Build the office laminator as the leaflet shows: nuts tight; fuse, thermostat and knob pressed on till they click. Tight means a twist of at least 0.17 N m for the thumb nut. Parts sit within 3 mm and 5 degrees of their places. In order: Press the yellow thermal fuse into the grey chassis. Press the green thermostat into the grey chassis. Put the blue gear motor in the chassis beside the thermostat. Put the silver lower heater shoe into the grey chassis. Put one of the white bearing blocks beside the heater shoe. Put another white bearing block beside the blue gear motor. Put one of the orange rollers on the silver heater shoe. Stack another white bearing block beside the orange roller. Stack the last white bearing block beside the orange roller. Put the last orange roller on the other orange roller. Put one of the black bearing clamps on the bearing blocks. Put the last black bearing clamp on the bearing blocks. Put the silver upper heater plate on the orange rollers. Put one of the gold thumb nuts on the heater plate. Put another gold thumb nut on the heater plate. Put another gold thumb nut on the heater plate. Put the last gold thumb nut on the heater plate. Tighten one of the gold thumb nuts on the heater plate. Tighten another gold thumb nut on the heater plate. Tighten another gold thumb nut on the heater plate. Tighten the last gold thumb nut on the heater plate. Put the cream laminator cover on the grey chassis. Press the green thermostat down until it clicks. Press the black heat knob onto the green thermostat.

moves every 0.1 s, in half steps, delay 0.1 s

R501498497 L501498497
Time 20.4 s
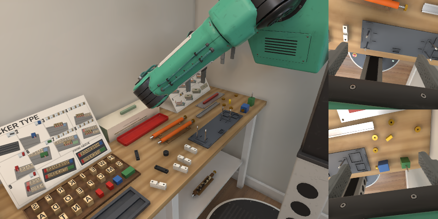C529 R588603575500600500567500575110e666584537 L531607493500600500566500575110e486574415

R501504497 L501504497
R501516497e496518502 L501518497e500518500
R500534496e496536502 L500534496e500536500
R500546496e496546502 L498546496e500546500
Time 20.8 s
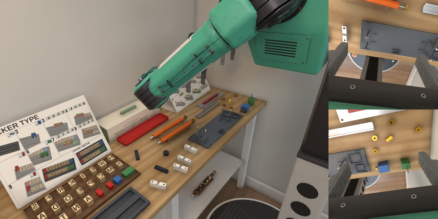C529 R588608575500600500567500575110e666588537 L532611493500600500566500575110e486578415

R499546498e498544501 L499548498e500544500
R501542497e496544502 L501544497e500542500
R501530497e495542504 L501530497e497538504
R500514496e494524505 L500514496e497522504
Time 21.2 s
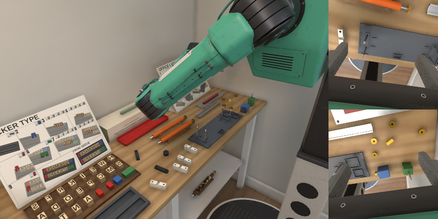C529 R588617575500600500567500575110e666597537 L531621493500600500566500575110e486587415

hold
hold
L501500497
R501498497
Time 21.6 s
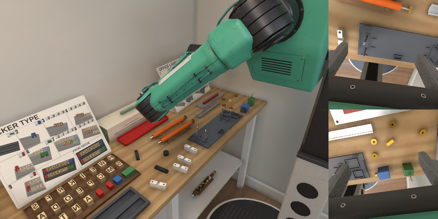C529 R588617575500600500567500575110e666598537 L531621493500600500566500575110e486588415

R501500497500502500460 L498500496500502500500
R507522492500518500460e514496498 L487514482500518500500e473478484
R514546487500536500460e534492493 L472532465500536500500e452464465
R517564481502552499470e547488491 L460546448502552499500e451466444
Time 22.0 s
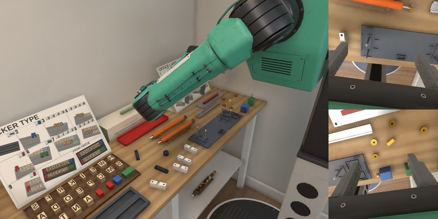C529 R590624574500600500579500562049e669597536 L528626489500600500579500562110e481584411

R519574475502562499500e548484490 L454554440502562499500
R521580474500566500500e540494481 L450558437500566500500
R520582477501566502500e520518459 L451560439500566500500e477486429
R501500497500502500500 L518480518500480500500e510508522
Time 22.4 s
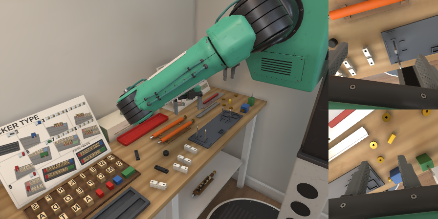C529 R592631571501600500589499545047e675595535 L518637477500600500597500524110e474579396

Le519512553
hold
R500500500
L499498494
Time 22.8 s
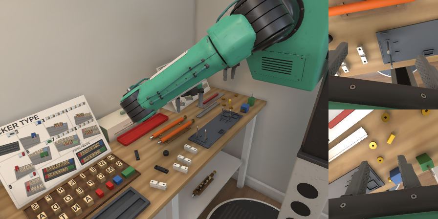C529 R592632571501600500590499544047e675595535 L523632483500600500590500543110e476580403

Re492508497
Re477530475
Re461548456
Re454550449
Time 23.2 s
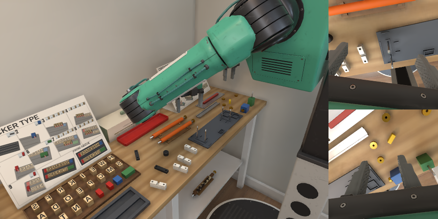C529 R592631571500600500590500544047e671601530 L523631483500600500590500543110e476581403

Re449546449
Re445544449
Re445538455
Re461524470
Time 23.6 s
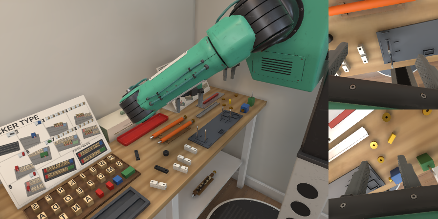C529 R592631571501600500590500544047e661610519 L523631483500600500590500543110e476581403

hold
hold
hold
R505516502500514500500e506500499
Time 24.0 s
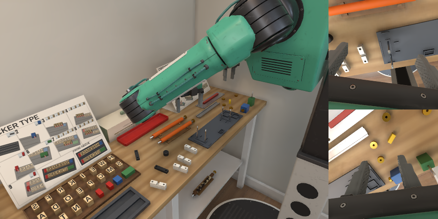C529 R592632571501600500590499544047e659611517 L523631483500600500590500543110e476581403

R510536502500530500500e514500493
R512544503500536500500e509504482
R512544503501536502500e496510473
R511544504501538502500e490514469
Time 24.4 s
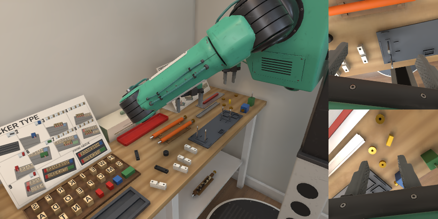C529 R594640572500600500598500521047e660612513 L523631483500600500590500543110e476581403

R512544503500538500500e486514471
R513544505500538500500
R513544505503538501500
R513544505502536499500
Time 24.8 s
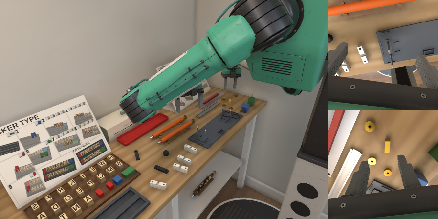C529 R596650574500600500600500493047e658615506 L523631483500600500590500543110e476581403

R512536503500530500500
R509522500500518500500
hold
R501498497
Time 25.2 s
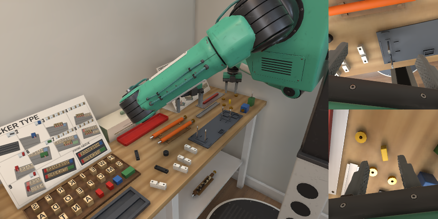C529 R598656574500600499598500478047e656616503 L523631483500600500590500543110e476581403

hold
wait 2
R501496497
hold
hold
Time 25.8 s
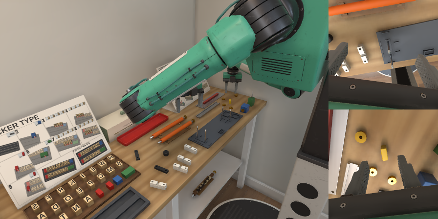C529 R598655574500600500598500479047e656616503 L523631483500600500590500543110e476581403

hold
R498516492501502502488
R497536488
R498552486502500499500
R497556490
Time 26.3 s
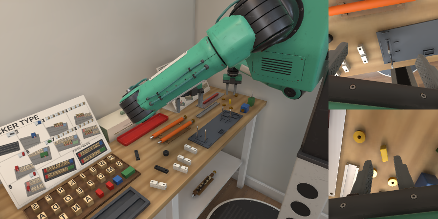C529 R598661573500600500597500478035e656617500 L523631483500600500590500543110e476581403

R499550494
R502536499
R502520499
hold
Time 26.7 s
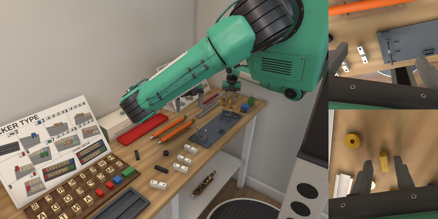C529 R597671572500600500598500478035e656617499 L523631483500600500590500543110e476581403

hold
R501496497500500500466
hold
hold
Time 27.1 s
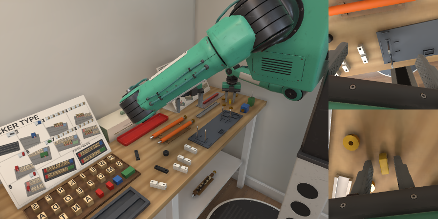C529 R597671572500600500598500478016e656617499 L523631483500600500590500543110e476581403

hold
hold
hold
R500472500 L492510479500518500500
R499446498 L484522461500536500500
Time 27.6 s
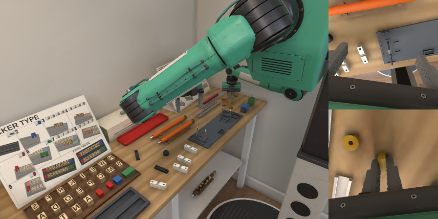C529 R597669572500600500598500478011e656617499 L522632481500600500592500539110e476580401

R498436486501502502500 L475530448502550499500
R493442468503506501500 L472534442502556499500
R482452440505512502500 L471536439500558500500
R470462419507516505500 L473538438501560502500
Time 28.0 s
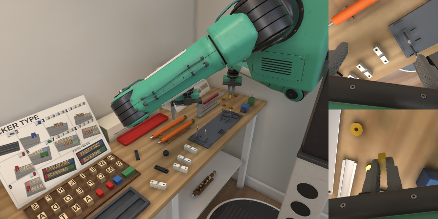C529 R596657566499600503596502474011e656618495 L517640470500600500600500500110e471576389

R461466410507516505500 L474540437501560502500e481470447
R461464408507514505500 L475540434500560500500
R461466408506514504500e486504434 L474538437500560500500
R461468405506514504500e485504432 L477536438500558500500
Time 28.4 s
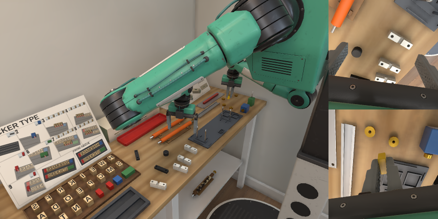C529 R587650546496600509593507463011e654619479 L511648457500600501590500457110e468570378

R462470407507514505500e485500427 L483530446500548500500
R467476407507516505500e487494422 L487522460500538500500
R469482406507516505500e491488420 L494510478500522500500
R470488404507516505500e495484416
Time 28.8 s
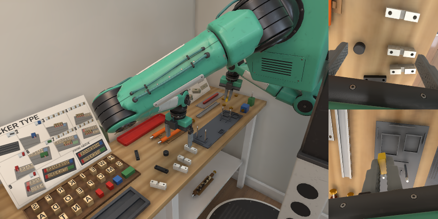C529 R579644524493599516587514452011e652618462 L508654448500600501574500433110e467566371

R471500401507516505500e501480413
R471514401507514505500e505474413
R471530407507514505500e521478441
R472546414505514506500e531482467
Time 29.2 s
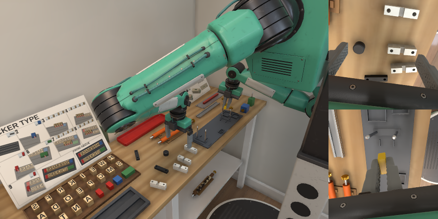C529 R572648503492597522580519444011e654613445 L508654448500600501574500433110e467566371

R477556420504514505500e525482468
R477556424504512505500e519486475
R480548439504510505500e514496498 L502500499
R484536457504506503500e508500503
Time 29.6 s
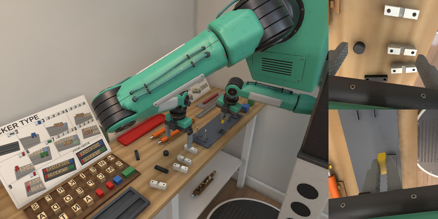C529 R567659490491596526575523438011e659611441 L508654448500600501574500433110e467566371

R490518478e499500498
Re497500499
hold
hold
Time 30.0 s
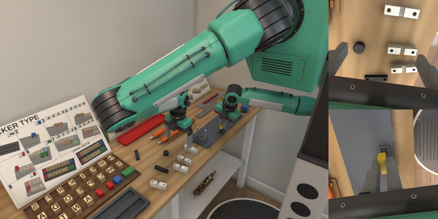C529 R566661487491596526574524438011e659611441 L508654448500600501574500433110e467566371

hold
hold
R504500500 L504496500
R505500502
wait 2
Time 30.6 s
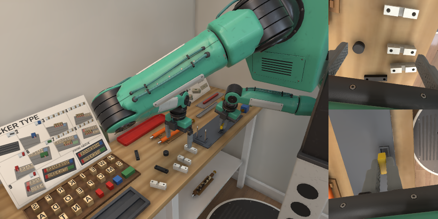C529 R566661487491596526574524438011e659611441 L508653448500600501574500433110e467566371

hold
R496516506
R492530511
R495526509
R500514504
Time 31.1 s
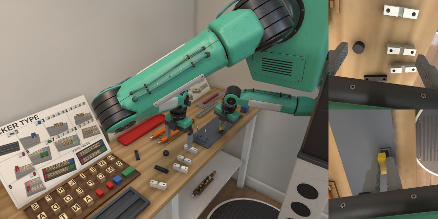C529 R565666489491596526574524438011e657612442 L508653448500600501574500433110e467566371

R502506499
R502502495
R502502490
R501502488498500501500
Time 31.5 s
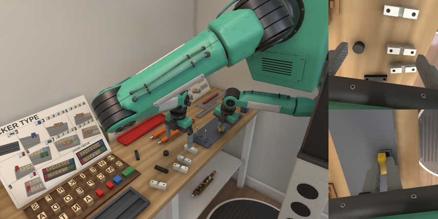C529 R565666488491596526574524438011e657611442 L508653448500600501574500433110e467566371

R501504493488502497500
R502506495474502492500e473512513
R500508496469502490500e470520534
R501510497469502490500e474522548
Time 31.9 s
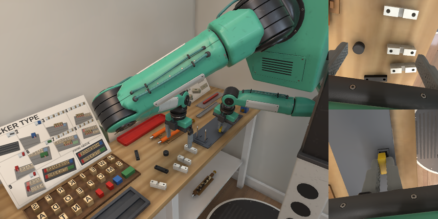C529 R565667488495599516574515434011e653613445 L508653448500600501574500433110e467566371

R499514498476500492500e479516539
R499518498484500494500
R500520500
R500524500
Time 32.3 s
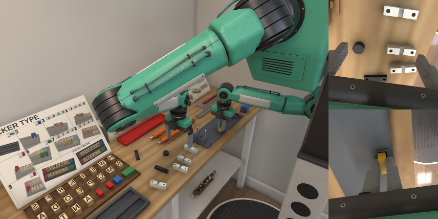C529 R565667488500600501574501433012e650615450 L508653448500600501574500433110e467566371

R500524500
hold
hold
hold
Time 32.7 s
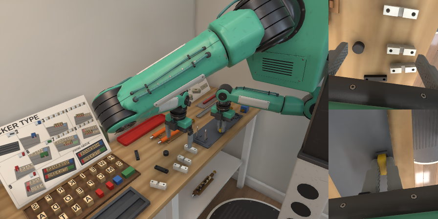C529 R565669488501600501574500433011e650616450 L508653448500600501574500433110e467566371

R498504501
R498500501
R496498502
R496496502
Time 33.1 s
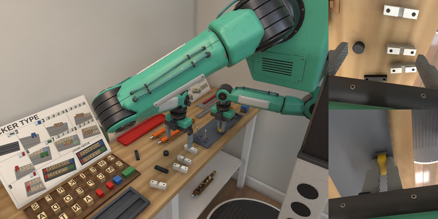C529 R565669488501600500574500433011e650616450 L508653448500600501574500433110e467566371

R496494502
hold
hold
hold
R502498499500500500500
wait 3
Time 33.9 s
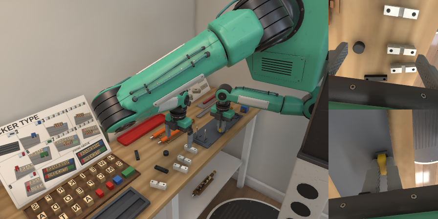C529 R565669488501600501574500433011e649616450 L508653448500600501574500433110e467566371

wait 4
R502498499500500500515
R502498499500500500510
hold
R504484505499500503500
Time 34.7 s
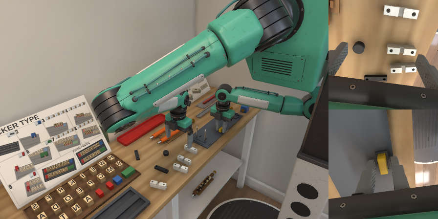C529 R565669488501600501574499433021e649616450 L508653448500600501574500433110e467566371

R506458508499500503531
R520440524
R539436545500502500500
R558442561e525504528
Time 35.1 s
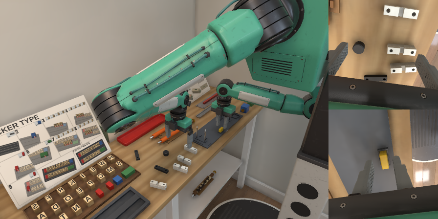C529 R569658493500600500574500432052e651616451 L508653448500600501574500433110e467566371

R568446567500502500500e532504534
R570454573500502500500e531504536
R571464579500504500500e528504540
R571476584e530504543
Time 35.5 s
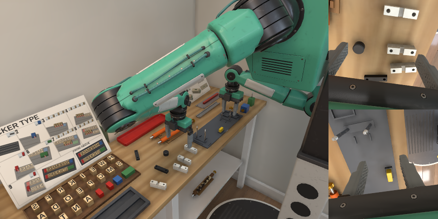C529 R581649507500600500573500431052e658616458 L508653448500600501574500433110e467566371

R573488583500502500500e533502542
R573494583500502500500e534500544
R574496585500504500500e532498544
R574496586e530496545
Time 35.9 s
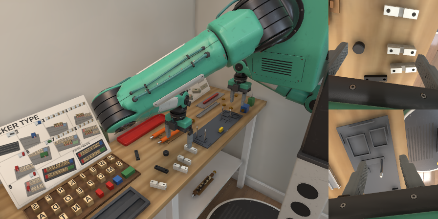C529 R596646525499600500571500430052e665616467 L508653448500600500574500433110e467566371

R575496584502502499500e532494544
R576496581502502499500e534492544
R577496578500504500500e533490542
R577498578500504500500
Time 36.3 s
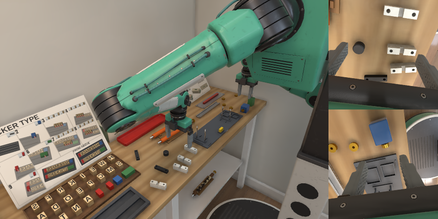C529 R612646543499600500570500429052e672614476 L508653448500600501574500433110e467566371

R576500581
R568504572502502499500
R549506556
R528506531
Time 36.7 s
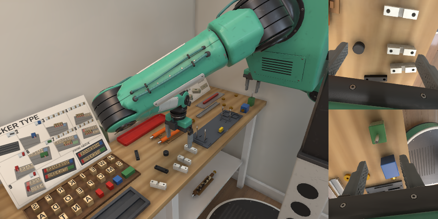C529 R627646560499600500568500427052e677612484 L508653448500600500574500433110e467566371

R511502513
hold
hold
R501498497
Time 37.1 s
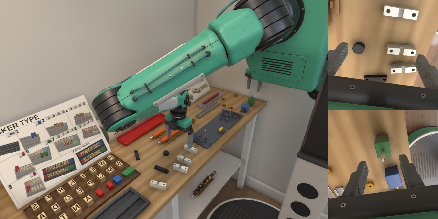C529 R628647562499600500568501427052e677612485 L508653448500600500574500433110e467566371

hold
R501498497
R500498496
hold
hold
